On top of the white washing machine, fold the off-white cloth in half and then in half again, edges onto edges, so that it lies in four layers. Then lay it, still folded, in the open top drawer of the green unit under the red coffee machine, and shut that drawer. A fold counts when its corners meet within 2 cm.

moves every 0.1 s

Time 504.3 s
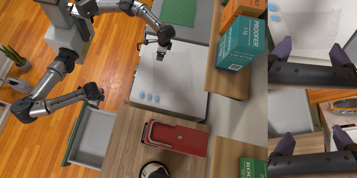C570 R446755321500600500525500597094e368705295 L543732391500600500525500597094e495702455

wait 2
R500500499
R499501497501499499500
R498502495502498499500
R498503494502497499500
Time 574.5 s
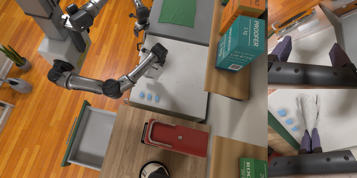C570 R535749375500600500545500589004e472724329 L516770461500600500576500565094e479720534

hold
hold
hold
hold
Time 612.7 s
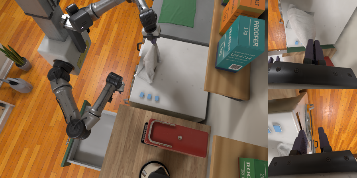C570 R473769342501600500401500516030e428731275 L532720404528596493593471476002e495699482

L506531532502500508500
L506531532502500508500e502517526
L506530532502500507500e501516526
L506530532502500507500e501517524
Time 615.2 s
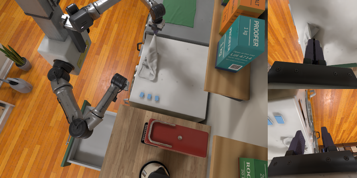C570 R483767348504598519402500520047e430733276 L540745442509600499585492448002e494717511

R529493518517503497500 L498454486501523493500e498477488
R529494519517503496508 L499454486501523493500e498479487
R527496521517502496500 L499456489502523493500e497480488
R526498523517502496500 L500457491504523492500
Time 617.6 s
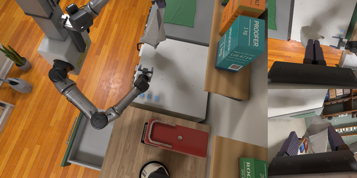C570 R522764381522547585403500525071e450758291 L540679430544589488478498403002e485686491

hold
hold
hold
hold
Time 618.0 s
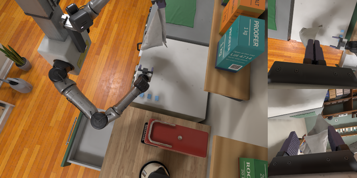C570 R522764381522547585403500525071e450758291 L540679430544589488478498403002e485686491

hold
hold
hold
hold
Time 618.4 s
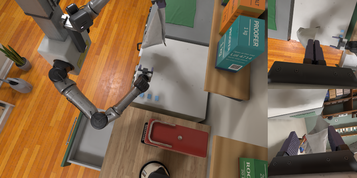C570 R522764381522547585403500525071e450758291 L540679430544589488478498403002e485686491

hold
hold
hold
hold
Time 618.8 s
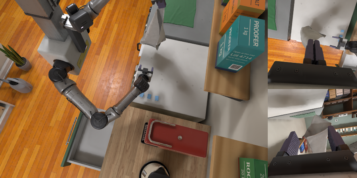C570 R522764381522547585403500525071e450758291 L540679430544589488478498403002e485686491

hold
hold
hold
hold
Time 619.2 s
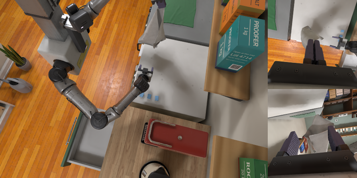C570 R522764381522547585403500525071e450758291 L540679430544589488478498403002e485686491

hold
hold
hold
hold
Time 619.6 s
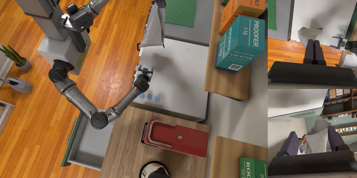C570 R522764381522547585403500525071e450758291 L540679430544589488478498403002e485686491

hold
hold
hold
hold
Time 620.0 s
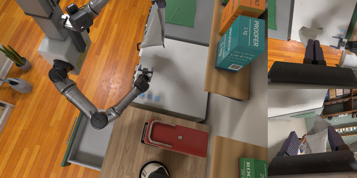C570 R522764381522547585403500525071e450758291 L540679430544589488478498403002e485686491

hold
hold
hold
hold
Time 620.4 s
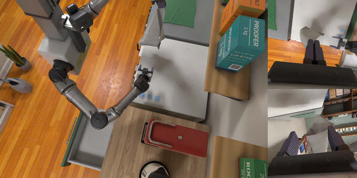C570 R522764381522547585403500525071e450758291 L540679430544589488478498403002e485686491

hold
hold
hold
hold
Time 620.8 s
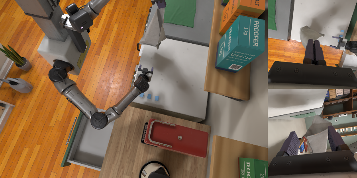C570 R522764381522547585403500525071e450758291 L540679430544589488478498403002e485686491

hold
hold
hold
hold
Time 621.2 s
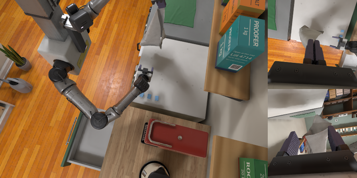C570 R522764381522547585403500525071e450758291 L540679430544589488478498403002e485686491

hold
hold
hold
hold
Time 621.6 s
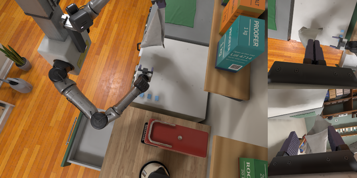C570 R522764381522547585403500525071e450758291 L540679430544589488478498403002e485686491

hold
hold
hold
hold
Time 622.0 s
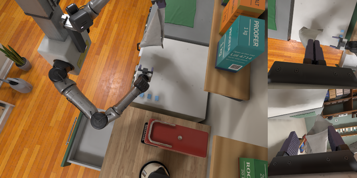C570 R522764381522547585403500525071e450758291 L540679430544589488478498403002e485686491

hold
hold
hold
hold
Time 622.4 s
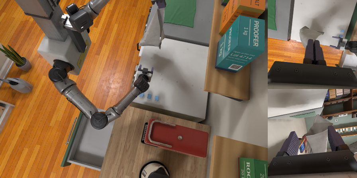C570 R522764381522547585403500525071e450758291 L540679430544589488478498403002e485686491

hold
hold
hold
hold
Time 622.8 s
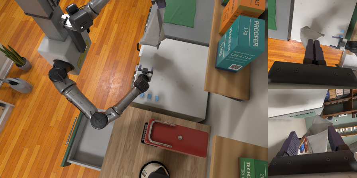C570 R522764381522547585403500525071e450758291 L540679430544589488478498403002e485686491

hold
hold
hold
hold
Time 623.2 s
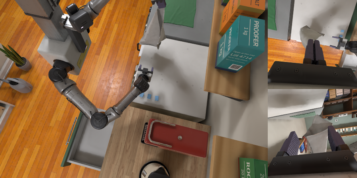C570 R522764381522547585403500525071e450758291 L540679430544589488478498403002e485686491

hold
hold
hold
hold
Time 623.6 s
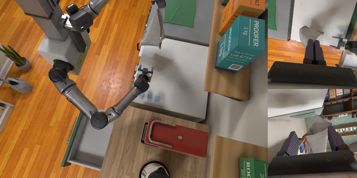C570 R522764381522547585403500525071e450758291 L540679430544589488478498403002e485686491

hold
hold
hold
hold
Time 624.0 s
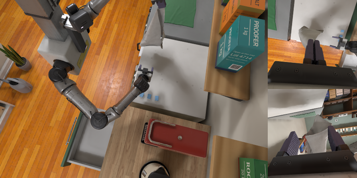C570 R522764381522547585403500525071e450758291 L540679430544589488478498403002e485686491

hold
hold
hold
hold
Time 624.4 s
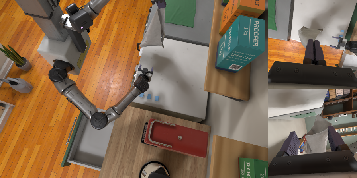C570 R522764381522547585403500525071e450758291 L540679430544589488478498403002e485686491

hold
hold
hold
R503497502501500500503 L500502500
R506493504501500500506 L500505500
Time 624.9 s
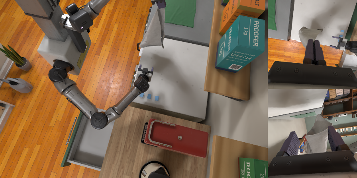C570 R523763381522547586403500525071e450758292 L540679430544589488478498403002e486687491

R511489508 L500509500
R514486510501500500509 L500513500
R516484511 L501514500
R516483511501500499504 L500515500
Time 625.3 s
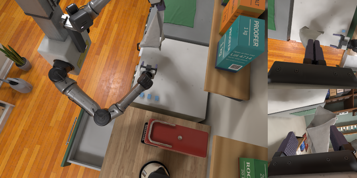C570 R528758385522546586403499525080e455756297 L540684430544589489478498402002e487689494

R517482511502500499500 L500515500
R517483510 L500515500
R516483511501501500500e512488515 L500514500
R515484510502501500500e511488514 L500513500
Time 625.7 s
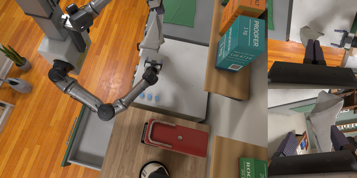C570 R535750390522544587403500525083e461752304 L540690430544589488478498403002e488693497

R512488508 L500511500
R508493505501500499503 L500507500
R504496503 L500503500
R501499501500500500500
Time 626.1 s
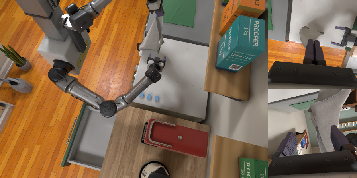C570 R539746392522542588403500525083e464750308 L540694430544589489478498403002e489694498

hold
hold
hold
hold
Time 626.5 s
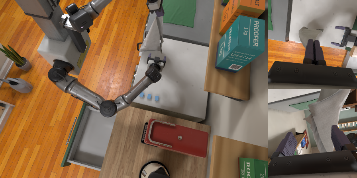C570 R539746392522542588403500525086e464750308 L540694430544589488478498403002e489694498

hold
hold
hold
hold
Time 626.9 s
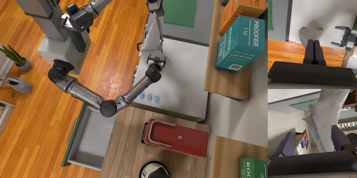C570 R539746392522542588403500525086e464750308 L540694430544589488478498403002e489694498

hold
hold
hold
hold
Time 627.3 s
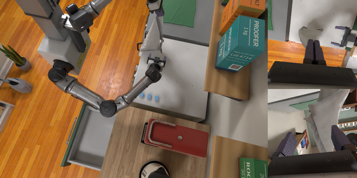C570 R539746392522542588403500525086e464750308 L540694430544589488478498403002e489694498

hold
hold
hold
hold
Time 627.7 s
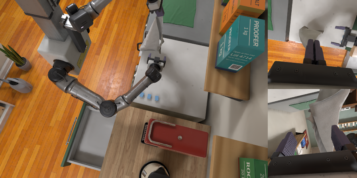C570 R539746392522542588403500525086e464750308 L540694430544589488478498403002e489694498

hold
hold
hold
hold
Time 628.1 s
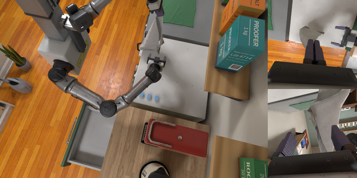C570 R539746392522542588403500525086e464750308 L540694430544589488478498403002e489694498

hold
hold
hold
hold
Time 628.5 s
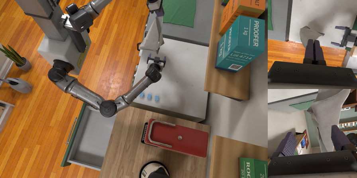C570 R539746392522542588403500525086e464750308 L540694430544589488478498403002e489694498

hold
R501501503499500500494
R502502508498500500490
R504504514497500501500
R505507518495500501486
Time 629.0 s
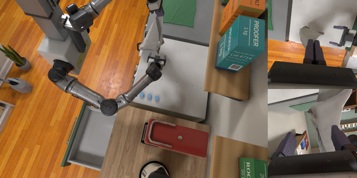C570 R540747396522545587403500525083e466749310 L540694430544589489478498403002e489694498

R505508520495500501500
R505508520496500501494
R505508518
R504507515
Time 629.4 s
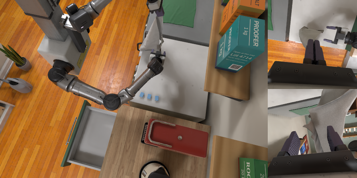C570 R543751404521550584403500524068e469748318 L540694430544589489478498403002e489694498

R503508513
R503507513e504499509
R503506510
R502503506500500500497
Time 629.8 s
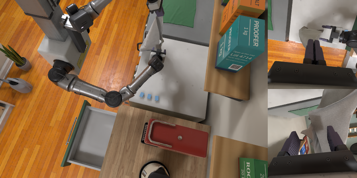C570 R544754409521550584403500525068e471748321 L540694430544589489478498403002e489695498

hold
R500501501
R500500500500501500460
R500500500500501500460
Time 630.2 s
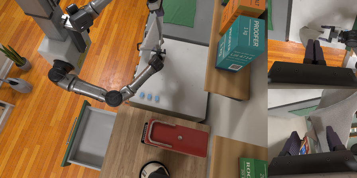C570 R544754410521550584403500525060e471748322 L540694430544589488478498403002e489694498

R500500500500500500460
R500500500500500500460
R500500500500500500460
hold
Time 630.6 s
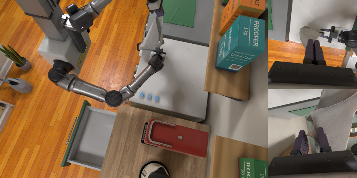C570 R544754410522550584403500525024e471748322 L540694430544589488478498403002e489694498

hold
hold
hold
hold
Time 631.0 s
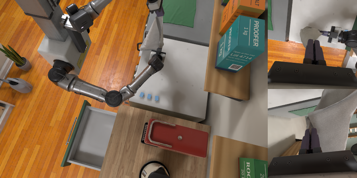C570 R544754410522550584403500525002e471748322 L540694430544589488478498403002e489694498

hold
hold
hold
hold
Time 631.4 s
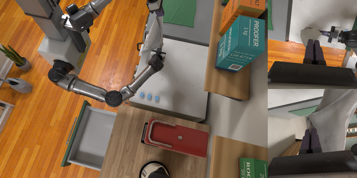C570 R544754410522550584403500525002e471748322 L540694430544589488478498403002e489694498

hold
hold
hold
hold
